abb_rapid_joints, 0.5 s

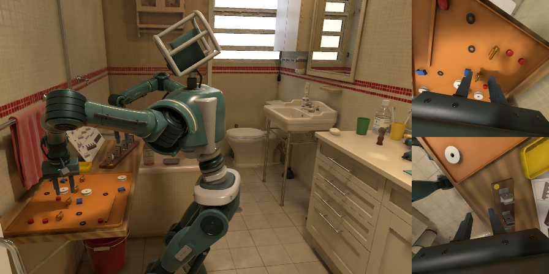R joints 107 36 -109 110 -83 85 -23, 422 -159 144, 1 -14 -99, 100 6 0, 36. L joints -52 126 34 114 104 -48 -11, 428 262 94, 11 -17 -98, 83 56 0, 36. Torso joints 356. Base. Camera -252 1054 590, 20 -93 -30, -98 -21 2
T_ROB_R: MoveAbsJ [107.3,36.5,-109.3,109.9,-83.0,84.7,-22.9], vmax, fine, tool0;
T_ROB_R: g_MoveTo 35.8;
T_ROB_L: MoveAbsJ [-52.3,125.6,33.5,114.4,103.9,-48.4,-11.0], vmax, fine, tool0;
T_ROB_L: g_MoveTo 35.8;
Set_torso [356.0];
Set_base [0.0,0.0,0.0];

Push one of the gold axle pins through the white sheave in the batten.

T_ROB_L: MoveAbsJ [-60.0,128.8,31.9,107.3,116.9,-34.5,-38.1], vmax, fine, tool0;
